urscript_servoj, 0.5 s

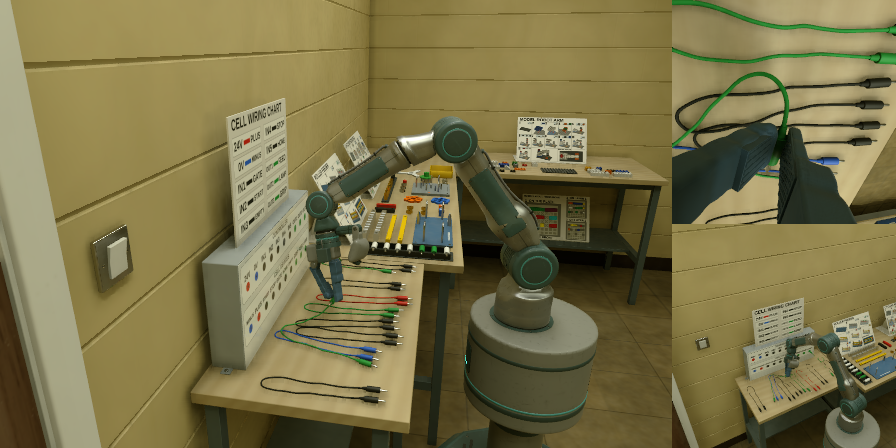R joints -18 29 94 20 67 -77, 510 238 82, -25 26 -93, -96 6 27, 8. Torso joints 28. Base. Camera 125 1365 716, 30 -89 -34, -95 -32 0
servoj([-0.3106, 0.5070, 1.6493, 0.3565, 1.1732, -1.3376])
rq_move(232)
set_torso([0.028])
set_base([0.000, 0.000, 0.0000])

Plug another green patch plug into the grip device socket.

servoj([-0.1577, 0.4200, 1.7678, 0.4042, 0.9369, -0.8816])
rq_move(243)
